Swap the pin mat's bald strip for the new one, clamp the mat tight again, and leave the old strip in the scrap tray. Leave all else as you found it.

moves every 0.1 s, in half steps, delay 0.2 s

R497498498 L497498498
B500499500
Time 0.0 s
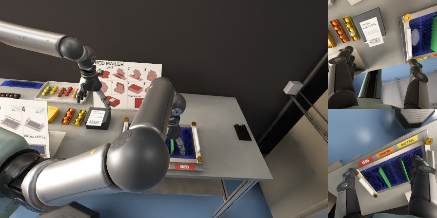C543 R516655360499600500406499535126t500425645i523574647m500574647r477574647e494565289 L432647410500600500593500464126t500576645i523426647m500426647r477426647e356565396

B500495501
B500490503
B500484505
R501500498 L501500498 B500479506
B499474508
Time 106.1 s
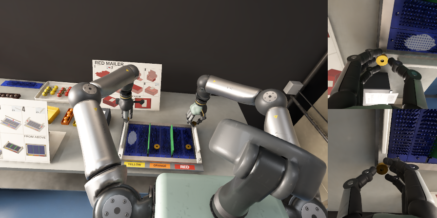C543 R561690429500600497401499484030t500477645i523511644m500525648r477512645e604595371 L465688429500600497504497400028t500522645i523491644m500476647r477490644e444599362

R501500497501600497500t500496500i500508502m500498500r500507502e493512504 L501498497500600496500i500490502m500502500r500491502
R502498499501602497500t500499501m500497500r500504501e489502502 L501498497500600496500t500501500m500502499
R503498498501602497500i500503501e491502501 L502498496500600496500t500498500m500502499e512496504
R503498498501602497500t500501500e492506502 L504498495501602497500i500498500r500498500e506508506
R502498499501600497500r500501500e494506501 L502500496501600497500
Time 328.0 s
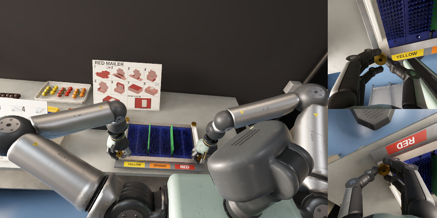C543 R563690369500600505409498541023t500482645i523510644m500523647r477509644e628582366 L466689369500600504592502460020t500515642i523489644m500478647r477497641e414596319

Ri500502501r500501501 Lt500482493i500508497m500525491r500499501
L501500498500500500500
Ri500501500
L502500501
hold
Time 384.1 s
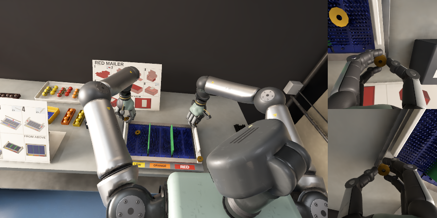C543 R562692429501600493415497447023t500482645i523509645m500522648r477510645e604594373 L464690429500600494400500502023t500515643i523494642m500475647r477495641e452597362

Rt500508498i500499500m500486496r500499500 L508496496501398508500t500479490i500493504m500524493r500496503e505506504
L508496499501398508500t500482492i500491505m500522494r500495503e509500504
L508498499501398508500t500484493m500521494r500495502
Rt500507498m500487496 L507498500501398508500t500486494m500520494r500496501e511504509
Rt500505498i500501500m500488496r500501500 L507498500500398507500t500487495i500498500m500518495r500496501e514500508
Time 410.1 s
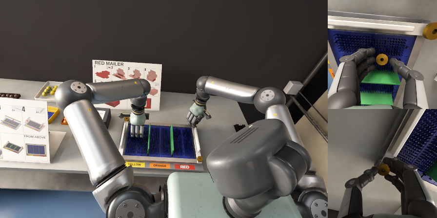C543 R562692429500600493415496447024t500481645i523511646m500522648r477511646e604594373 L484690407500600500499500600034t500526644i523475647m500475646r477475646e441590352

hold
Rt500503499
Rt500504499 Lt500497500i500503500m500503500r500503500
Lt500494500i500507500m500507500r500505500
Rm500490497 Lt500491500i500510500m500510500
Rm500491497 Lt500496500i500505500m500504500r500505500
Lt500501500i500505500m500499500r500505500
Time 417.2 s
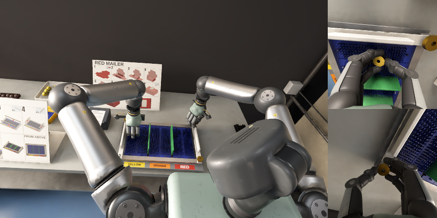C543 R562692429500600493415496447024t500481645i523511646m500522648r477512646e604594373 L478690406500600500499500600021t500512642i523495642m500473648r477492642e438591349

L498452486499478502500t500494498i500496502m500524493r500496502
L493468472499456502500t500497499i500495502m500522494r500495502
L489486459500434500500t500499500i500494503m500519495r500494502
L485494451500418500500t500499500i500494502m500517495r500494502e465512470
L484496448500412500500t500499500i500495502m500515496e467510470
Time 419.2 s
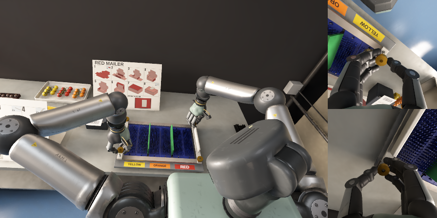C543 R562692429500600493415496447024t500481645i523511646m500522648r477512646e604595373 L467680371500600501416501446023t500519645i523489645m500478648r477487645e414598320

L502502497
L501504496
L500506497
L500506497t500492497m500513496
L500506497
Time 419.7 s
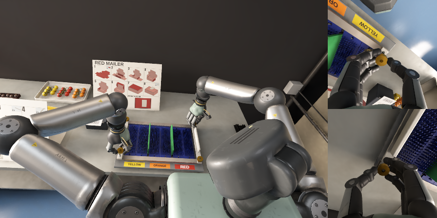C543 R562692429500600493415496447024t500481645i523511646m500522648r477512646e604595373 L466681370500600501415501447023t500519645i523489645m500478648r477487645e414598320

L500506497
L500506497e503496502
L500506497i500501500
L501506496r500501500
L501506496
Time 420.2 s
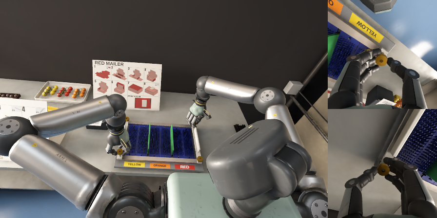C543 R562692429500600493415496447024t500481645i523511646m500522648r477512646e604595373 L466683370500600501415501447023t500519645i523489645m500478648r477487645e414599320

L501504498
L501504498m500512496
L501504498
L500504500t500493498i500499500r500499500
L502502501
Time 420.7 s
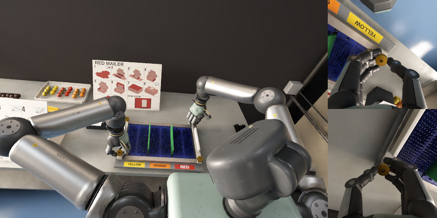C543 R562692429500600493415496447024t500481645i523511646m500522648r477512646e604595373 L465685370500600501415501447023t500519645i523489645m500478648r477487645e414599320

L502502501t500494498m500511496
L501504498m500512496
L502504497
L502506497t500492497i500501500m500513496r500501500
L502506497t500491497
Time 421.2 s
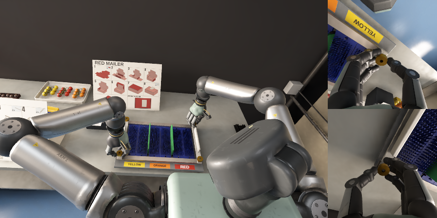C543 R562692429500600493415496447024t500481645i523511646m500522648r477512646e604595373 L465687370500600501415501447023t500519645i523489645m500478647r477487645e414600320

L502506497t500490497m500514496
L503504500
L501496498t500491497m500513496
L501496498m500512497
hold
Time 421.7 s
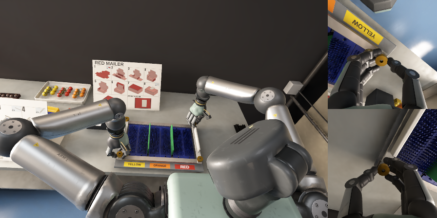C543 R562692429500600493415496447024t500481645i523511646m500522648r477512646e604595373 L465689370500600501415501447023t500519645i523489645m500479647r477487645e414601320

hold
Lm500514496
hold
L503498500500502500500t500492498m500512496r500499500
L501498498500512500500t500493498i500499500
L501498498502526501500m500511497
L500500500500544503500t500494498
L500500500499562502500
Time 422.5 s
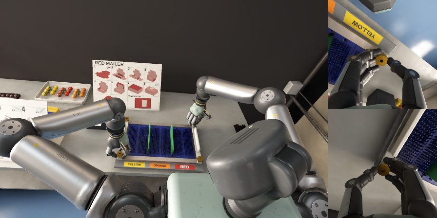C543 R562692429500600493415496447024t500481645i523511646m500522648r477512646e604595373 L465688370501600501414501448023t500519645i523489645m500478647r477487645e414601320

L502498501500586500500e505492504
L502498501500606500500
L502498501502614501500
L502500501500614503500e502492504
L503500500500614503500
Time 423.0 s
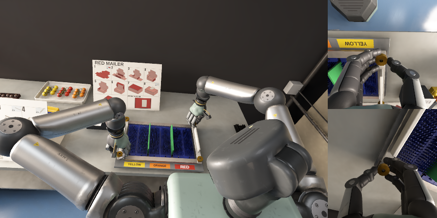C543 R562692429500600493415496447024t500481645i523511646m500522648r477512646e604595373 L465688371500600501401500516024t500519645i523489645m500478648r477487645e414600320

L503500500500614503500
L503498500500614500500e503494502
L503498500500614500500
L503500500500616503500
L503500500500614503500e504492505
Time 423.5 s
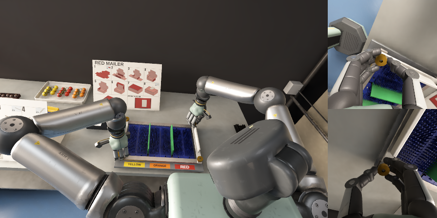C543 R562692429500600493415496447024t500481645i523511646m500522648r477512646e604595373 L466688371500600502468499595023t500519645i523489645m500478648r477487645e414599321

L503498500502614501500
L504498498502614501500
L501500498502614501500e503494502
L501500498500614503500t500494498m500513496
L502498497500616503500
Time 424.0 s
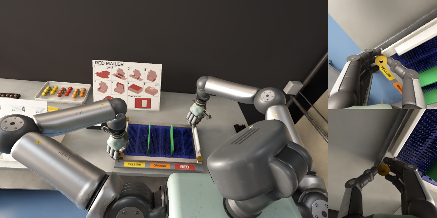C543 R562692429500600493415496447024t500481645i523511646m500522648r477512646e604595373 L466688371500600502569498572023t500519645i523489645m500478648r477487645e415598321

L501498498502614501500t500492498m500513496e503498500
L501498498500612500500t500492497i500501500
L501498498502604501500t500491497r500501500
L501500498502562501500
L503498500500518500500t500492497
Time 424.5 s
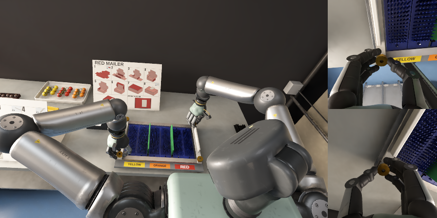C543 R562692429500600493415496447024t500481645i523511646m500522648r477512646e604595373 L466689370500600502596501473023t500519646i523489645m500479647r477487645e415597321

L503498500
L503498500500500500500i500499500m500511497r500499500
Lt500493498
Lt500495498m500508497
L503498500500496500500t500498499i500501500m500503499r500501500
L501496498500494500500t500501500i500501500m500499500r500501500e505494504
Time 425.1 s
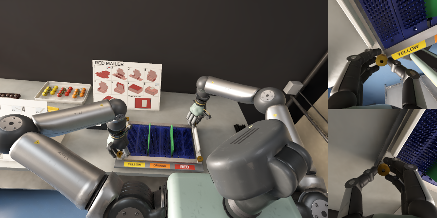C543 R562692429500600493415496447024t500481645i523511646m500522648r477512646e604595373 L466689370500600502585501447023t500519645i523489645m500479647r477487645e415597320

L501496498502490501500i500499500r500499500e504490501
L500494500502482501500t500501500m500499500
L500492500500464500500t500501500i500498500m500499500r500498500
L500492500501440498500t500503500i500496500m500496500r500496500
L501494498501416498500t500506500i500490501m500495500r500492501
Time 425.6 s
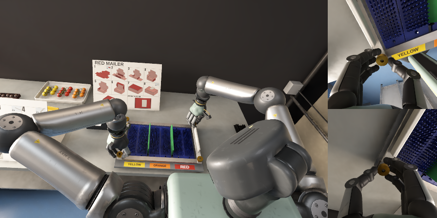C543 R562692429500600493415496447024t500481645i523511646m500522648r477512646e604595373 L466688370500600503591501458027t500522646i523488645m500477647r477486645e415596320

L502496497500398497500t500505499i500490501m500497499r500492501e502500504
L504498498500392497500t500503499i500492501m500500499r500494501
L504498498501390498500t500500499m500502499r500496500
L502498497500388500500m500502500r500498501e501504506
L501498498500390500500i500498500
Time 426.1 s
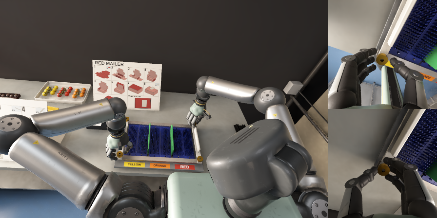C543 R562692429500600493415496447024t500481645i523511646m500522648r477512646e604594373 L466687370500600503590498543036t500527645i523478646m500474647r477478646e415597320

L503498500501388498500t500499500e502500504
L503498500501388498500
L502498497501388498500
L502498497500388497500e502502504
L503498500500388497500
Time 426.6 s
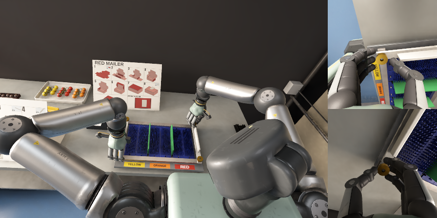C543 R562692429500600493415496447024t500481645i523511646m500522648r477512646e604595373 L466687371500600503507497600033t500526645i523476646m500476647r477476647e414598320

L503498500501388498500
L501498498501388498500e504502505
L501498498501390498500
L501498498501388498500e502500504
L501498498500388497500
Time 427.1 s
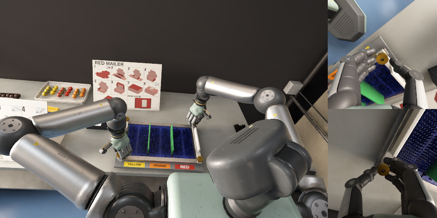C543 R562692429500600493415496447024t500481645i523511646m500522648r477512646e604595373 L466687371500600503417498555033t500526645i523476646m500476647r477476647e414599320

L501498498500388497500
L501502498500394497500e502502504
L501506498500424500500
L502506497500456500500
L502504497500480500500
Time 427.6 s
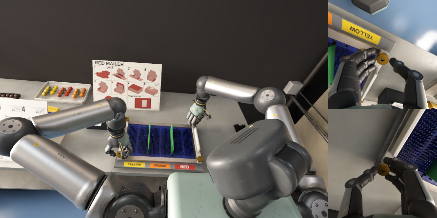C543 R562692429500600493415496447024t500481645i523511646m500522648r477512646e604594373 L466688371500600502406501465033t500526645i523476646m500476647r477476647e414600320

hold
hold
L502498497500504500500t500498500i500502500m500502500r500503500
L501498496500508500500t500495500i500504500m500505500r500506500
L501498496500510500500i500504500m500505500
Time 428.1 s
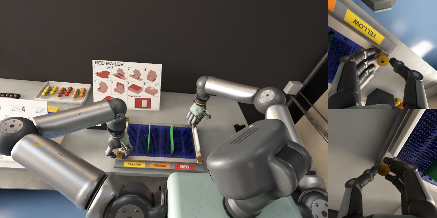C543 R562692429500600493415496447024t500481645i523511646m500522648r477512646e604594373 L466689371500600502415501447033t500526645i523476646m500476647r477476647e414601321

L500498497502510501500t500495500i500504500m500505500r500506500
L500498497502514501500t500498500i500504500m500500499
L500498497500524500500t500501500i500504500m500500499
L500498497500544500500t500493498i500502499m500506498r500504498
L501498498500566503500t500479491i500509497m500514496r500511496e502492501
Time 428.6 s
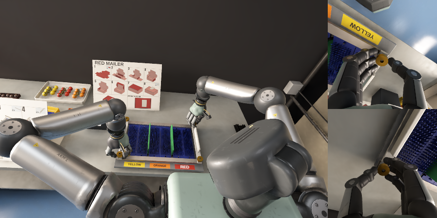C543 R562692429500600493415496447024t500481645i523511646m500522648r477512646e604594373 L465689370500600503410501457027t500522645i523481646m500478647r477484647e413601320

L503498500500588503500t500467483i500515494m500521493r500517493
L504496501500602503500t500468482i500515494m500524492r500516493
L504496501499608502500t500471483m500525491e504494505
L507496500499612502500t500476488i500502500m500523493r500502500
Rt500504499m500491497 L510496497500610503500t500482492i500497503m500521494r500496503e505490506
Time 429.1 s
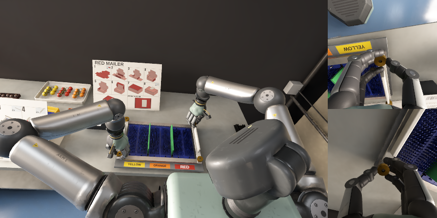C543 R562692429500600493415496447024t500481645i523511646m500522648r477512646e604595373 L465689371500600503402499521022t500515643i523495641m500476647r477499641e413601320

L508496496502610504500t500486494i500494503m500519495r500494504e507492508
L508498496502612504500t500489496i500494503m500517496r500494503e505492506
L506498495500612503500t500492497i500494502m500515496r500494502e505496506
L506498495500610503500t500494498i500494502m500513497r500494502e504498505
L504498495500610503500t500495498i500495501m500512497r500495502e503494502
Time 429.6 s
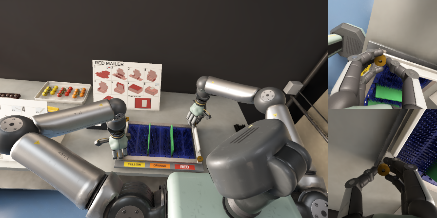C543 R562692429500600493415496447024t500481645i523511646m500522648r477512646e604594373 L466689371500600503481497598023t500516644i523492643m500476647r477496643e414599321

L504498495500612503500t500496498i500496501m500511497r500496501
L504498495500610503500t500495498m500512497r500498501
L502498497500610503500t500492497i500499500m500513497e503496502
L502498497500610503500t500488495i500502499m500514496r500502499
L502498497500612503500t500486495i500503499m500514496r500503499e502494501
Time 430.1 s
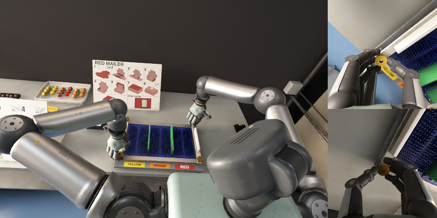C543 R562692429500600493415496447024t500481645i523511646m500522648r477512646e604595373 L466689371500600503569498572024t500519645i523487645m500478647r477491645e415598321

L502498497500610503500r500503499
L502498497500612503500m500515495
L500498497500604503500t500488495e501496498
L501498498502566501500t500490496m500514496
Lt500491496i500499500m500513496r500499500
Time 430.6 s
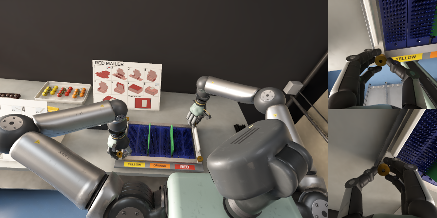C543 R562692429500600493415496447024t500481645i523511646m500522648r477512646e604595373 L467689370500600503594501466022t500517644i523489644m500477648r477493644e415597321

Lt500492497i500499501
hold
Lt500494498m500510497
L502498501500498500500t500498499i500500499m500503499
L500496500500496500500t500501500m500499500
L499494502500490500500
L499492502500482500500i500499500m500499500r500499500
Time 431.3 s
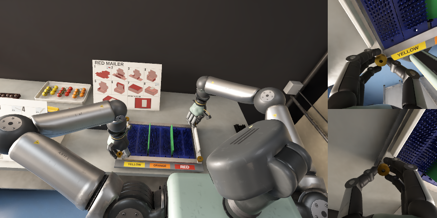C543 R562692429500600493415496447024t500481645i523511646m500522648r477512646e604595373 L466689370500600504586502450023t500518644i523488645m500477648r477492644e415597320

L500492500501464498500t500500499i500498500m500498500r500498500
L500492500501442498500t500501499i500496500m500496500r500496500
L500494497501418498500t500505499i500492501m500495499r500490501e503496502
L501496498500400497500t500505500i500491502m500498500r500487502
L503498500500394497500t500505500i500492502m500501499r500489502
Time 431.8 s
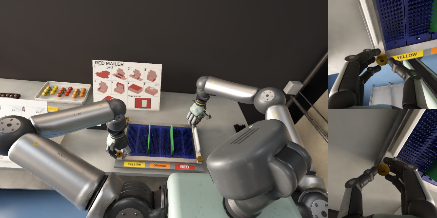C543 R562692429500600493415496447024t500481645i523511646m500522648r477512646e604595373 L466688370500600504597501475030t500522645i523487644m500475648r477491644e414597319

L502500497500390497500t500501500m500503499r500492501
L502498497501388498500i500497501r500496501e500500503
L502498497501390498500m500502500
L504498498500392497500
L504498498501388496500e502500504
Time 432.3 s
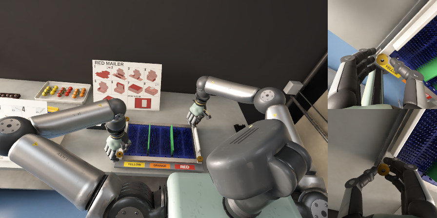C543 R562692429500600493415496447024t500481645i523511646m500522648r477512646e604595373 L466688370500600503579498561035t500527645i523477646m500474647r477477646e414598319

L501498498502390497500
L502498497500390497500
L504498498500388497500e502502507
L503498500500388497500
L503498500500392497500e499498502
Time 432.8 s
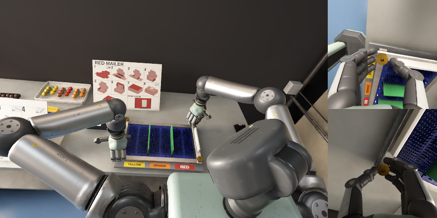C543 R562692429500600493415496447024t500481645i523511646m500522648r477512646e604594373 L466688370500600504477496597033t500526645i523476647m500476647r477476647e414599320

L501498498500390497500
L501496498501390498500
L502498497502392497500e500502500
L502500497501390496500
L503500500500394497500
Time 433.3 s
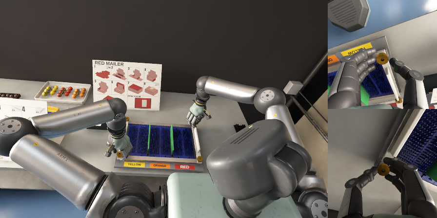C543 R562692429500600493415496447024t500481645i523511646m500522648r477512646e604595373 L466687370500600503407499538033t500526645i523476647m500476647r477476647e414600320

L503504500501420498500
L501506498501452498500
L500504497500476500500
L501500498
hold
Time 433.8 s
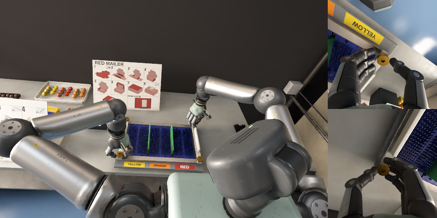C543 R562692429500600493415496447024t500481645i523511646m500522648r477512646e604595373 L466689371500600504414502449033t500526645i523476647m500476647r477476647e413601320

hold
L502498497500504500500t500499500i500502500m500502500r500502500
L501498496500508500500t500496500i500505500m500505500r500505500e500492497
L500498497500510500500m500505500r500505500e500492497
L500498497500510500500t500496500i500505500m500505500r500505500
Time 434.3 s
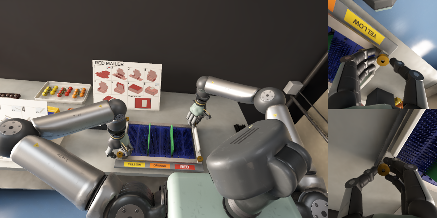C543 R562692429500600493415496447024t500481645i523511646m500522648r477512646e604595373 L466689371500600504415502447033t500526645i523476647m500476647r477476647e413601320

L500498497500514500500t500496500i500504500m500500499r500505500
L500498497502524501500t500496500
L500498497500544503500t500496500i500502500m500500499r500502500
L501498498500566503500t500500501i500501500
L503498500500588503500t500488495i500507497m500510497r500507497
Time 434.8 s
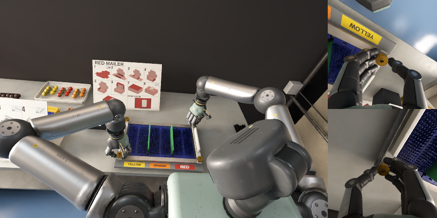C543 R562692429500600493415496447024t500481645i523511646m500522648r477512646e604595373 L465689370500600504408502460027t500521645i523483647m500477647r477484647e413601319

L503498500499602504500t500475487i500514494m500517494r500514494e505492506
L504498501499610504500t500469482i500516493m500520493r500517493
L504496501500612503500t500473485i500510496r500511495e503492502
L507496498500610503500t500475487i500505499m500522493r500505498
R502498497 L508496496501610506500t500478490i500500501r500500501
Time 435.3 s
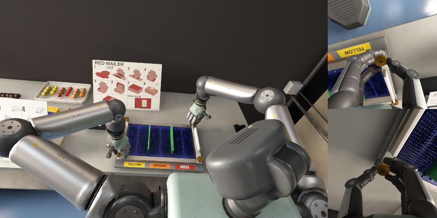C543 R562692429500600493415496447024t500481645i523511646m500522648r477512646e604595373 L465689371500600504409498542022t500517643i523495642m500477646r477496642e414600320

L508496496501610506500t500481491i500498502m500521494r500498502e505492506
L506496495499610504500t500483492m500520494r500497502e504492505
L506496495500610503500t500485494i500496502m500516497r500497502e503492502
L505498494502612504500t500488495i500496502m500515497r500496502e505496504
L505498494502612504500t500489496i500496502r500496502e503496502
